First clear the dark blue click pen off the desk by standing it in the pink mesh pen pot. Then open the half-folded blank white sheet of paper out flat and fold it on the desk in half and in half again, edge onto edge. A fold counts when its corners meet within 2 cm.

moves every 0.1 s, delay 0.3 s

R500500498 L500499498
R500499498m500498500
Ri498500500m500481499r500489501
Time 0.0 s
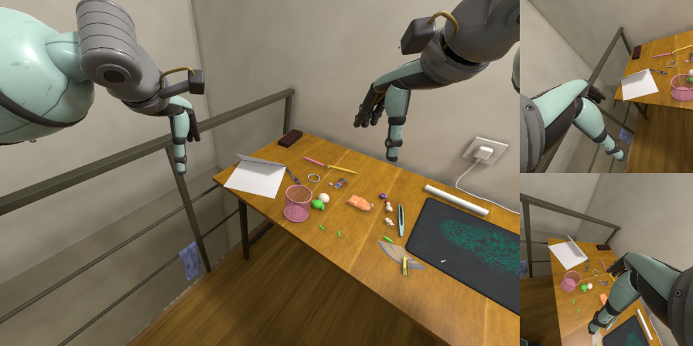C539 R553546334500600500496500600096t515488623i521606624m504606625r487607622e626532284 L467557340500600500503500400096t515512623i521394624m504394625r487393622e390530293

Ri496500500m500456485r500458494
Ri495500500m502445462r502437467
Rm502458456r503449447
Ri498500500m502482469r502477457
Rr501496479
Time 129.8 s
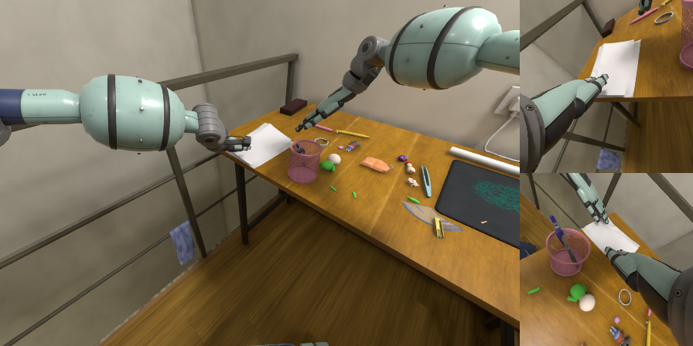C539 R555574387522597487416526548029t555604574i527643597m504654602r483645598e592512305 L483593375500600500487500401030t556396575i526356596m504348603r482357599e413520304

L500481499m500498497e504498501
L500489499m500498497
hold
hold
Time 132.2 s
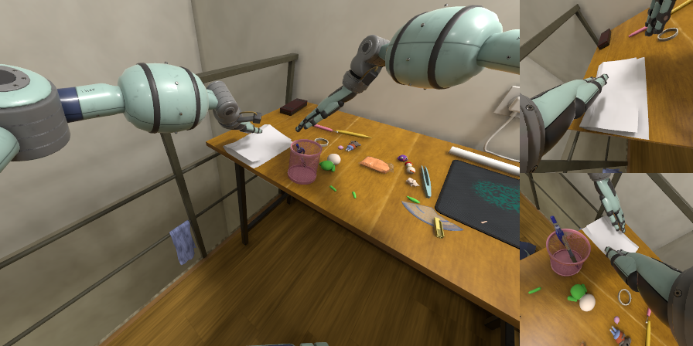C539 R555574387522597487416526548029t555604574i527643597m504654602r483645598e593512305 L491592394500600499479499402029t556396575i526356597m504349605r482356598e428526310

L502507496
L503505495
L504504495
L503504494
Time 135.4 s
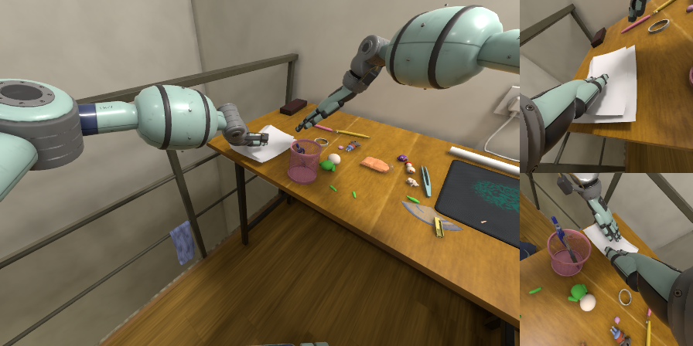C539 R555574387522597487416526548029t555604574i527643597m504654602r483645598e593512305 L496600391501600503479503402031t556396575i527357598m504344599r482356598e429530312

Lm500512512r500500499
Lm500512512
Lm500513513
hold
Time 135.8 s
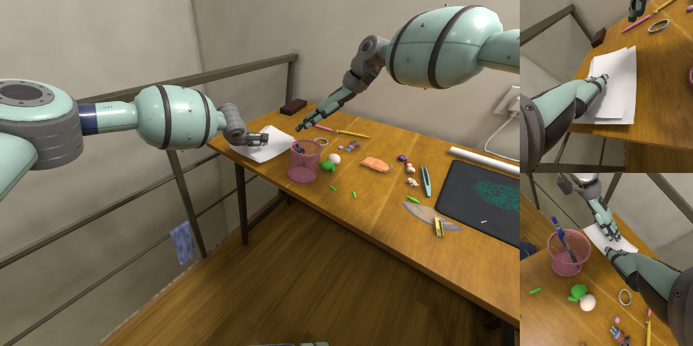C539 R555574387522597487416526548029t555604574i527643597m504654602r483645598e593512305 L496600391501600503479503402031t556396575i527357597m504345600r483356599e429530312

Lm500513513r500499500
hold
Lm500514514
Lr500500499
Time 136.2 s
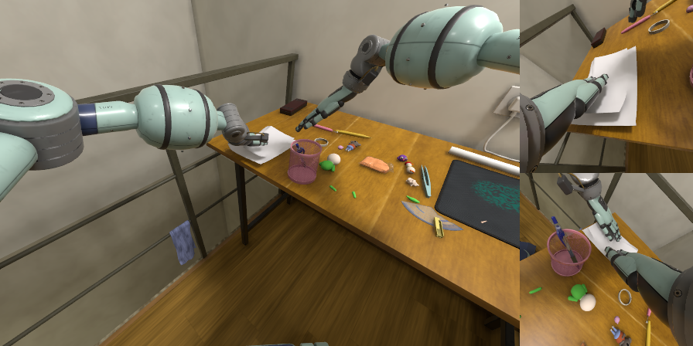C539 R555574387522597487416526548029t555604574i527643597m504654602r483645598e593512305 L496600391501600503479503402031t556396575i527357597m504345600r482356598e429530312

Lr500499498
Lm500515514
L499503496m500515514r500499498
L499500496m500515515r500498497
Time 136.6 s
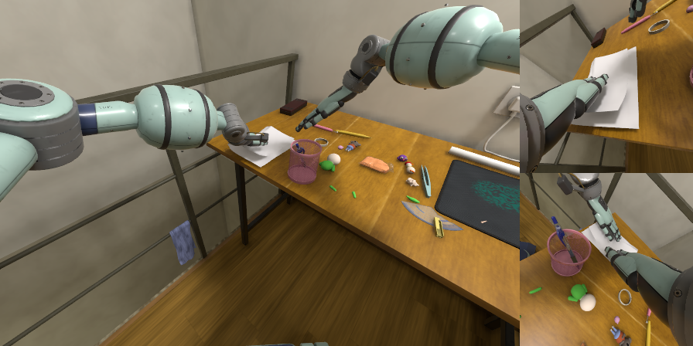C539 R555574387522597487416526548029t555604574i527643597m504654602r483645598e593512305 L496600391501600503479503402030t556396575i527357597m504345600r483355598e429530312

L499495496
L499490496497501501500r500498497
L500485497497503500500m500509508e507501502
R500501499 L501480497497505500500e506499501
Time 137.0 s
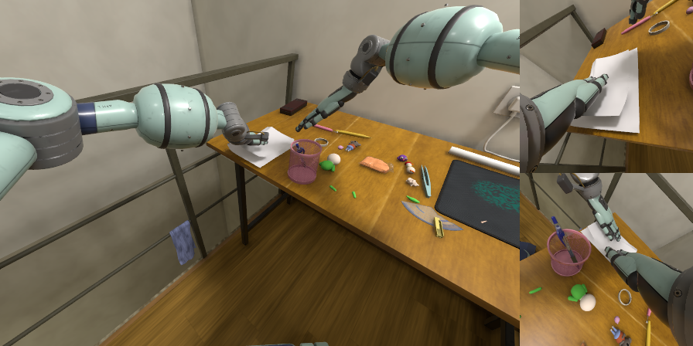C539 R555574387522597487416526548029t555604574i527643597m504654602r483645598e593512305 L496599391501600503479503402029t556396575i527357597m504349605r483357600e429529311

R501505500 L504475497499510500500e504500501
R501509501 L507476496499514500500m500493494
R501512503 L511482493500516500500m500490491
R501514504 L513488490500515500500m500491492
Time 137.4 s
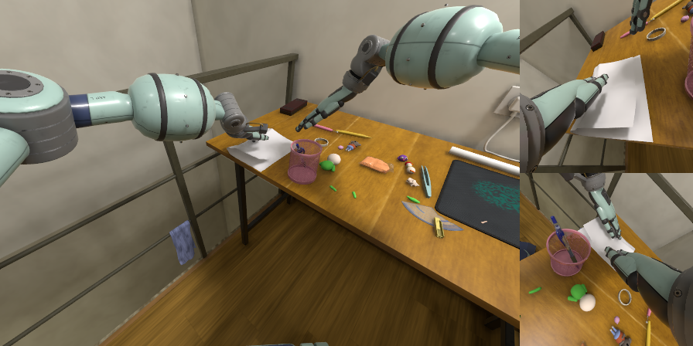C539 R555575387522597487416526548029t555604574i527643597m504654602r483645598e592513305 L496593390500600500474500404023t556396575i527357597m504359614r483358601e428525310

R502515504 L512495489500511500500m500493493
R501513503 L509498491499507500500
R501510502 Lm500498497
R500506500
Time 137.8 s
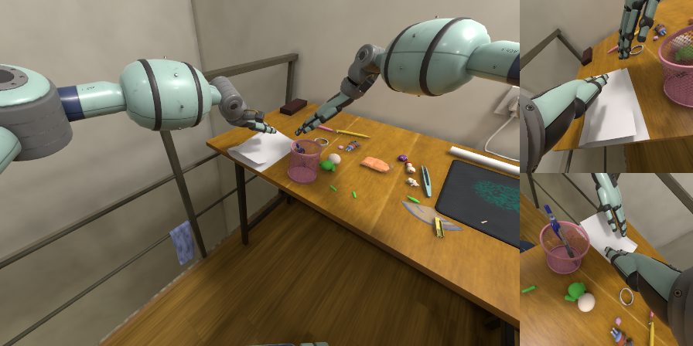C539 R555580389522597487416526548029t555604574i527643597m504654602r483645598e591516307 L501586388501600500454501411028t556396575i527357597m504349606r483358601e427525310

hold
Lm500501500
Lm500501500
Lm500497496
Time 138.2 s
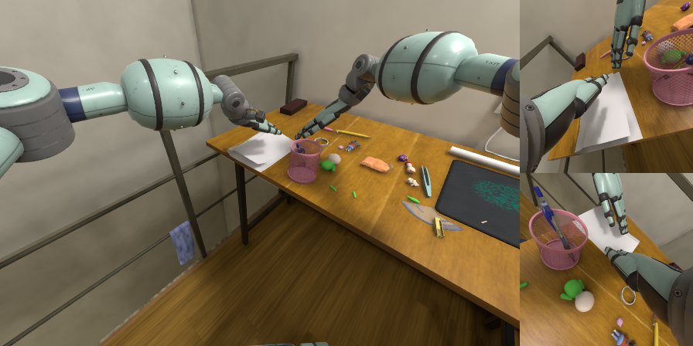C539 R555584391522597487416526548029t555604574i527643597m504654602r483645598e590519308 L502586387500600499450500414029t556396575i527357597m504349605r483358601e427526310

hold
hold
R501501498 L500500497
R502503497500498500500 L501501497
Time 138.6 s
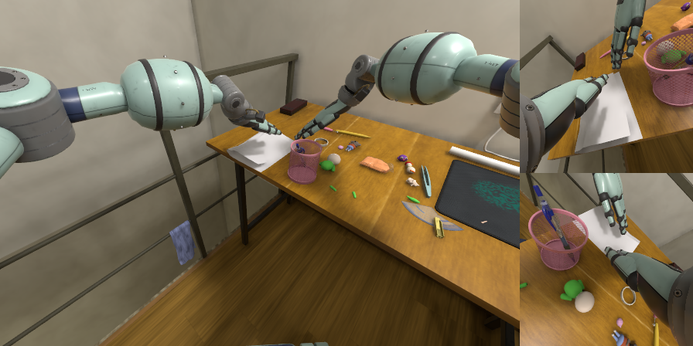C539 R555584391522597487416526548029t555604574i527643597m504654602r483645598e590519308 L502586387501600499450500413028t556396575i527357597m504350607r483358601e427526310

R503507496500496500500 L502503497
R505510496500495500500 L502504496
R506512496500495500500 L502505496
R505511496500495500500 L502505496
R503510497 L502505496
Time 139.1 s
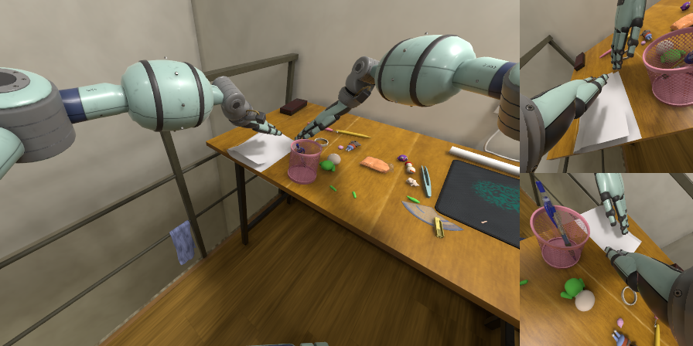C539 R556586391523597488414526545029t555604574i527643597m504654602r483645598e591521309 L503587386501600499450500413028t556396575i527357597m504350607r483358601e427526310

R502510497500498499500 L502505496
R501508497 L502505496
R500507497 L503505495
R500507497m500499501 L502506495
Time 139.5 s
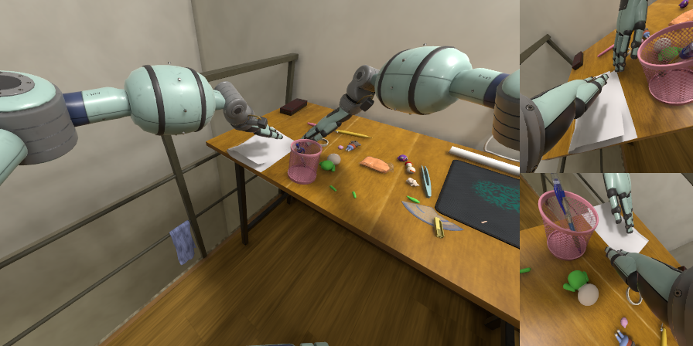C539 R558591391523597489412526540029t555604574i527643597m504654602r483645598e591524309 L503589385500600499450500413028t556396575i527357597m504350607r483358601e428527311

R500508497m500499501 L502507496e508509503
R500508497m500499501 L501509498e509508503
R500508497 L501511498e508511503
Rm499498501 L500512498
